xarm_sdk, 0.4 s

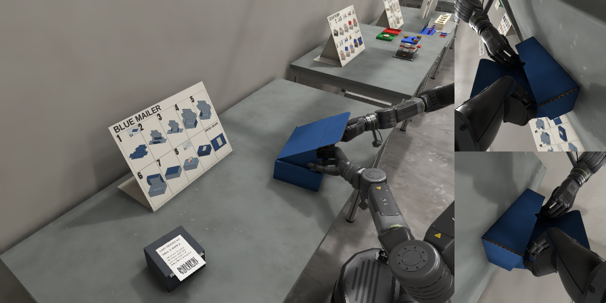R 472 -108 880, 97 -1 -25, 1 100 2, 0, tips 15 35 124, 21 50 125, 4 50 123, -12 59 121, -27 52 109. L 469 101 880, 97 5 -25, -5 100 -2, 0, tips 14 -33 124, 19 -47 124, 4 -50 124, -12 -54 121, -27 -54 109. Base. Camera 344 977 1550, 37 -71 -60, -89 -46 1
right.set_servo_cartesian([472.4, -108.1, 880.1, 175.6, 75.2, 175.1])
right.set_gripper_position(0)
right.move_thumb(15.4, 34.8, 123.9)
right.move_index(21.4, 49.5, 124.7)
right.move_middle(4.5, 49.6, 123.3)
right.move_ring(-12.4, 58.7, 120.6)
right.move_little(-27.2, 51.7, 109.2)
left.set_servo_cartesian([468.9, 100.5, 880.0, -175.9, 75.2, -172.9])
left.set_gripper_position(0)
left.move_thumb(13.5, -33.4, 124.0)
left.move_index(18.7, -47.1, 124.4)
left.move_middle(4.3, -49.6, 124.1)
left.move_ring(-12.3, -53.6, 121.3)
left.move_little(-27.3, -54.5, 109.1)
base.move(0.0, 0.0, 0.0)

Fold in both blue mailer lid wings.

right.set_servo_cartesian([472.9, -108.2, 879.4, 175.9, 75.1, 175.4])
right.set_gripper_position(59)
right.move_thumb(15.2, 31.0, 123.0)
right.move_index(21.4, 53.9, 124.5)
right.move_middle(4.5, 54.3, 123.2)
right.move_ring(-12.5, 63.5, 120.6)
right.move_little(-27.2, 56.4, 109.2)
left.set_servo_cartesian([469.2, 100.4, 879.8, -176.1, 75.2, -173.2])
left.move_thumb(14.7, -44.3, 120.8)
left.move_index(20.3, -40.1, 122.2)
left.move_middle(4.1, -49.0, 123.4)
left.move_ring(-12.3, -52.6, 121.3)
left.move_little(-26.9, -54.1, 109.1)
